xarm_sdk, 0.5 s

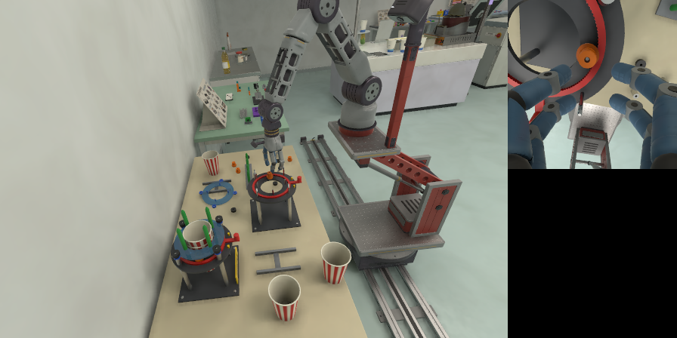R 662 187 215, 1 0 -100, 26 -97 0, 38, tips 18 -27 146, 18 27 146, -18 26 147, -18 -26 146. Base. Camera 739 1102 830, 1 -83 -56, -99 6 -11
arm.set_servo_cartesian([662.4, 187.2, 215.1, -179.9, -0.7, 14.9])
arm.set_gripper_position(259)
arm.move_thumb(18.0, -27.5, 146.4)
arm.move_index(18.4, 27.0, 146.4)
arm.move_middle(-18.4, 26.3, 146.5)
arm.move_ring(-18.4, -26.2, 146.4)
base.move(0.0, 0.0, 0.0)

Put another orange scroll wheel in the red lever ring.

arm.set_servo_cartesian([618.8, 81.0, 205.0, -179.9, -0.6, 14.8])
arm.set_gripper_position(272)
arm.move_thumb(18.0, -28.3, 146.4)
arm.move_index(18.4, 28.1, 146.3)
arm.move_middle(-18.4, 27.9, 146.7)
arm.move_ring(-18.4, -27.6, 146.5)
